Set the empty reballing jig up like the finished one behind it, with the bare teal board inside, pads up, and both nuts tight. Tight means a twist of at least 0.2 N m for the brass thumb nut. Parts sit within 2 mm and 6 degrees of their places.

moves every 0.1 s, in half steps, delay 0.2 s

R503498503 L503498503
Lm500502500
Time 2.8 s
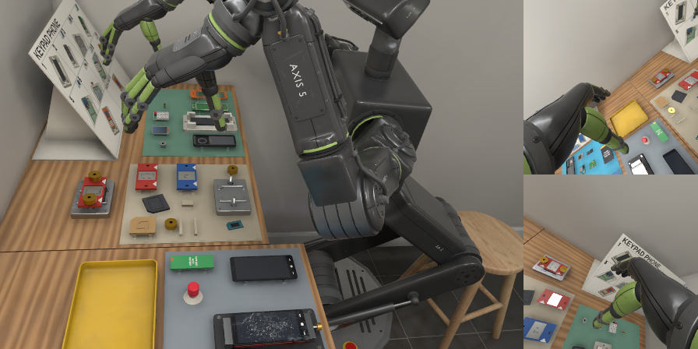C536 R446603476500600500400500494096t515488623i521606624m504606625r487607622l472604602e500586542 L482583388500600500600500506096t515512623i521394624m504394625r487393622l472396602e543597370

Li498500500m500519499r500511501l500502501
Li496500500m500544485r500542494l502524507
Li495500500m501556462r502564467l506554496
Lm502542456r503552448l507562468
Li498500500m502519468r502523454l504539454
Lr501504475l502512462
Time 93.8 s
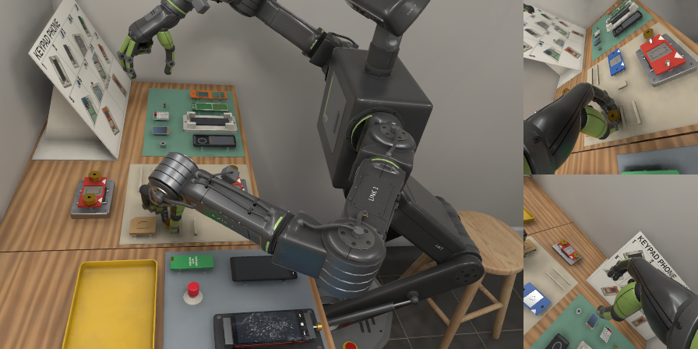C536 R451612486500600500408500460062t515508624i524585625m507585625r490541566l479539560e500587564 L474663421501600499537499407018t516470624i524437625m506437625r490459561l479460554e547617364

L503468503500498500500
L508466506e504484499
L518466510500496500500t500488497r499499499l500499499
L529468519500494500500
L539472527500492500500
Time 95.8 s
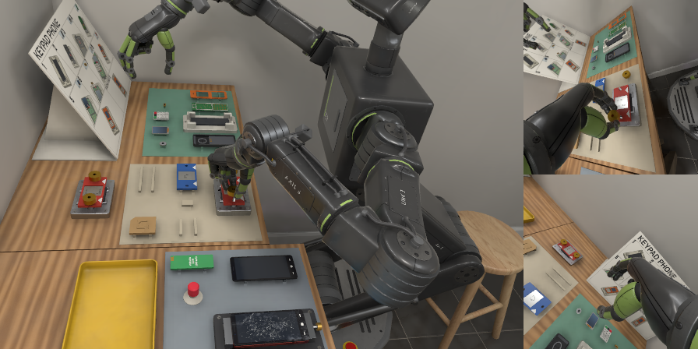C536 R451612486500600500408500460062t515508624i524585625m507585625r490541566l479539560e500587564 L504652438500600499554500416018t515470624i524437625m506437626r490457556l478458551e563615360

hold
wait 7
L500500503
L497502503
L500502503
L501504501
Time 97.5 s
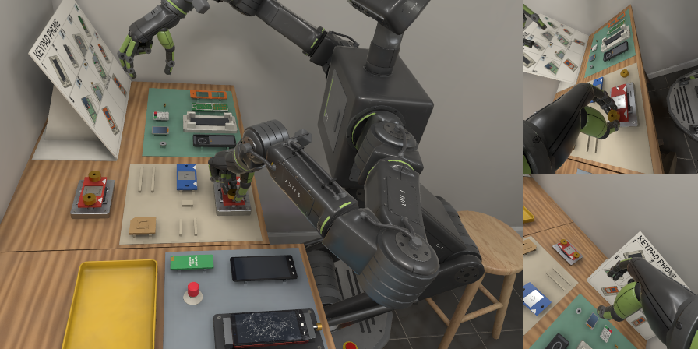C536 R451612486500600500408500460062t515508624i524585625m507585625r490541566l479539560e500587564 L504654438500600500554500416018t515469624i524437625m506437626r490457556l478458551e563615360

Lt502484495i499507497
Li499507498m500509497
hold
Lt502484495
hold
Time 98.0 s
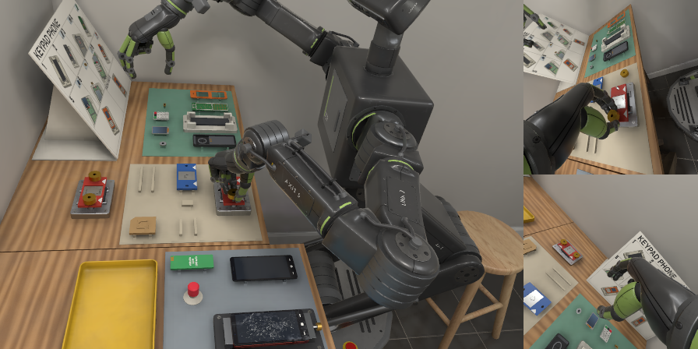C536 R451612486500600500408500460062t515508624i524585625m507585625r490541566l479539560e500587564 L504654438500600500554500416017t515469624i524437625m506437626r490457556l478458551e563615360

hold
L501500501
L501496501
L503496500
L503496500t502487497i499507498m500508497
Lt501489497i499506498m500507497
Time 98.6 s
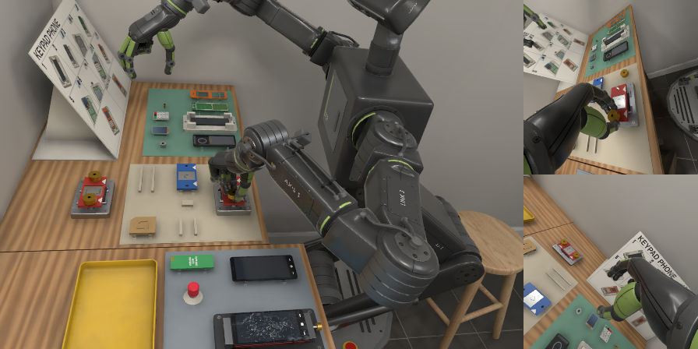C536 R451612486500600500408500460062t515508624i524585625m507585625r490541566l479539560e500587564 L504654438500600499554500416017t515469624i524437625m506437626r490457556l478458551e563615360

L503496503
hold
hold
hold
hold
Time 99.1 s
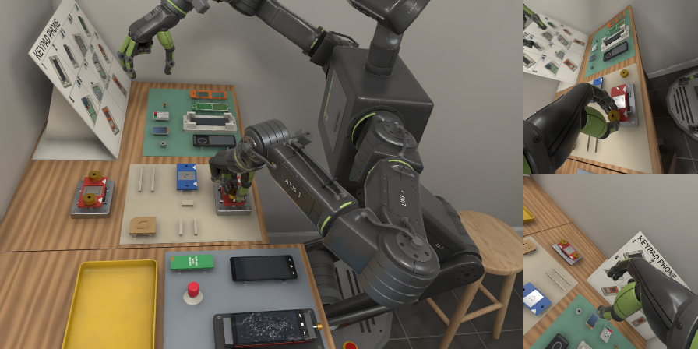C536 R451612486500600500408500460062t515508624i524585625m507585625r490541566l479539560e500587564 L505654438500600499554499416018t516470624i524437625m506437626r490457556l478458551e563615360

L504500502
hold
L501502501
L501502501
hold
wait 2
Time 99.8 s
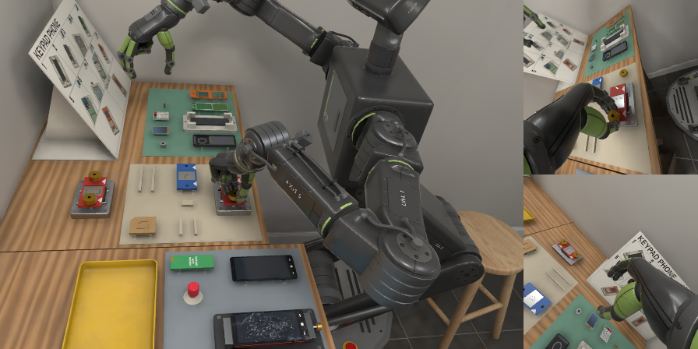C536 R451612486500600500408500460062t515508624i524585625m507585625r490541566l479539560e500587564 L505654438500600500554500416018t516470624i524437625m506437626r490457556l478458551e563615360

hold
hold
hold
L501498501
L501500501
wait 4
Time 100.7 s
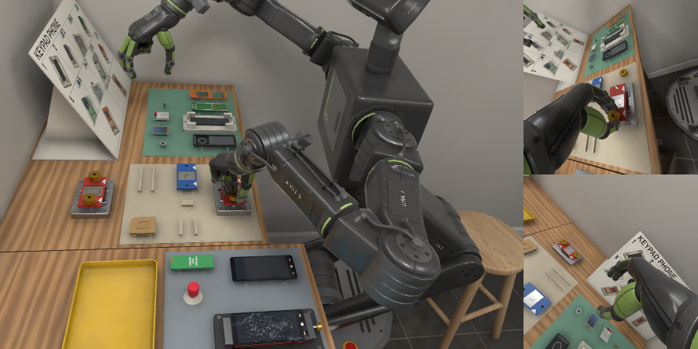C536 R451612486500600500408500460062t515508624i524585625m507585625r490541566l479539560e500587564 L505655438500600499554500416018t516470624i524437625m506437626r490457556l478458551e563615360

hold
L503500503
hold
L501500501
Lm500506498
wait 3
L501500501500508500500
L501500501500516500500
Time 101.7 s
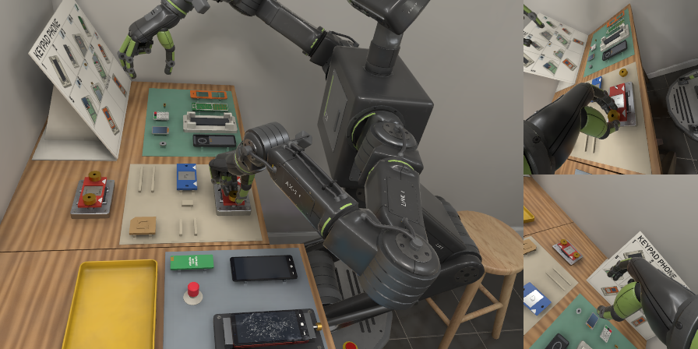C536 R451612486500600500408500460062t515508624i524585625m507585625r490541566l479539560e500587564 L505655438500600500554500416018t516470624i524437625m506437626r490457556l478458551e563616360

L503500503500526500500t501487496m500507497
L503500503500534500500t501485496i498507498m500508497
L503502503499540499500t501483495i498508498
L503502503499542499500e476492506
L503500503500544500500
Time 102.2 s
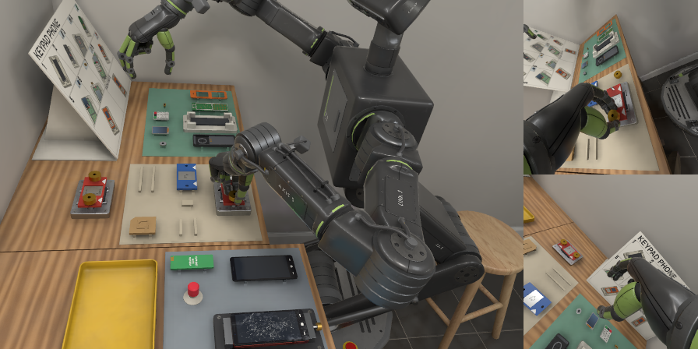C536 R451612486500600500408500460062t515508624i524585625m507585625r490541566l479539560e500587564 L505655438500600500538500408017t516469624i524437625m506437625r490457556l478458551e561616360

L503500503500544500500
L503502503499544499500
L503502503499544499500
L503502503500544500500
L504500502500544500500
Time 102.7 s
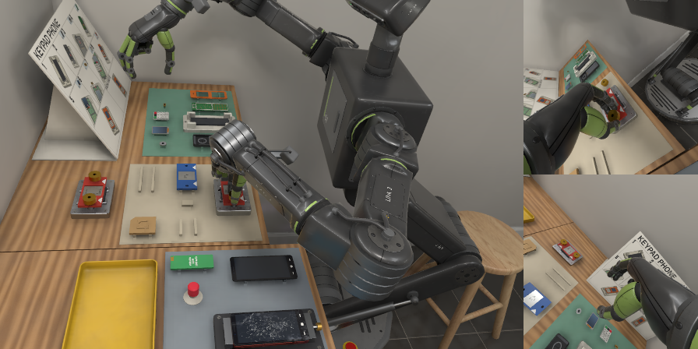C536 R451612486500600500408500460062t515508624i524585625m507585625r490541566l479539560e500587564 L505655438500600499499499400017t516469624i524437625m506437625r490457556l478458551e553614362

L504500502499544499500
L504502502499544499500
L504502502500544500500
L504502502500544500500e464494520
Re501498499 L504502502499542499500
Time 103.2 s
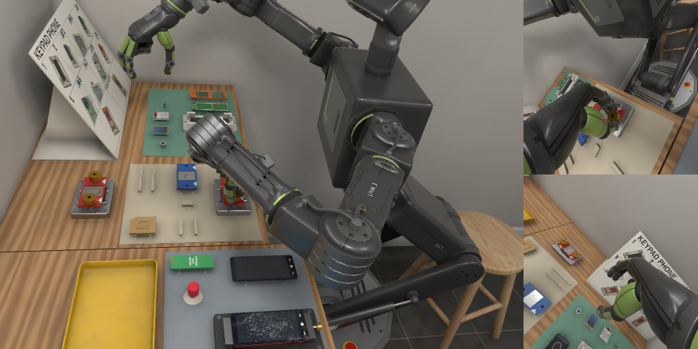C536 R451612486500600500408500460062t515508624i524585625m507585625r490541566l479539560e500587564 L505655438500600500459500409017t516469624i524437625m506437626r490457556l478458551e543615366

L504500502499542499500
L504502502499542499500
L504502502497538500500
L506502503499530501500
L506502503500522500500
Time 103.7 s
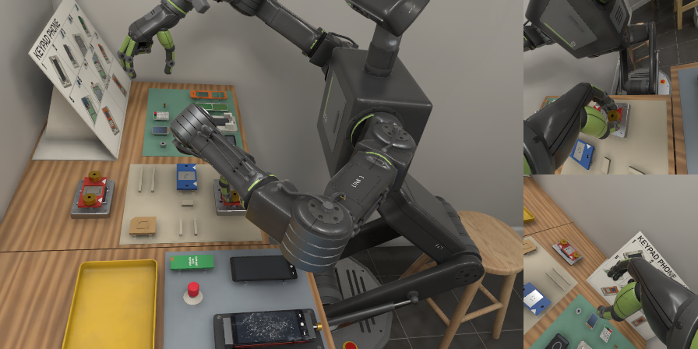C536 R451612486500600500408500460062t515508624i524585625m507585625r490541566l479539560e500587564 L505655439500600500429500429017t516470624i524438625m506438626r490457556l478458551e534613371

hold
Lt500483494
hold
hold
L504502502499512499500
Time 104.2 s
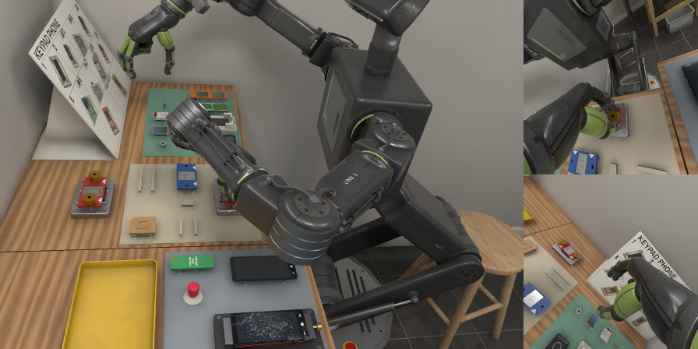C536 R451612486500600500408500460062t515508624i524585625m507585625r490541566l479539560e500587564 L505655439500600500416500445017t516470625i523438625m506438625r490457556l478458551e531613373

L501502501499524499500
L503500503499536501500t501482495i500505498
L503500503499546501500
L503502503500552500500
L504502502500556500500e469488529
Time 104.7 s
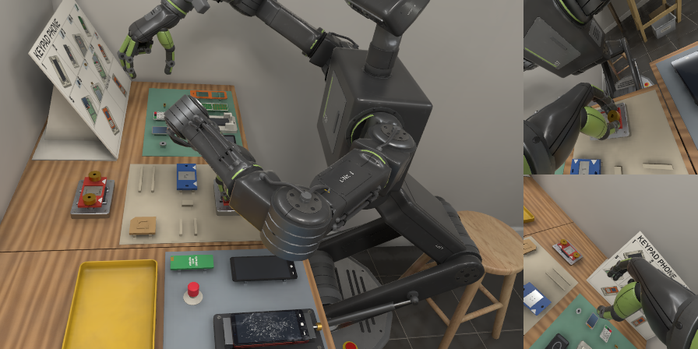C536 R451612486500600500408500460062t515508624i524585625m507585625r490541566l479539560e500587564 L505655439500600500409500459017t515471624i524439625m506438625r490457556l478458551e527613376

L504500502500558500500e474464530
L504500502497558500500e478448532
L504500502497558500500e482444533
L503500500500558500500e485442534
L503500500500558500500e491440534
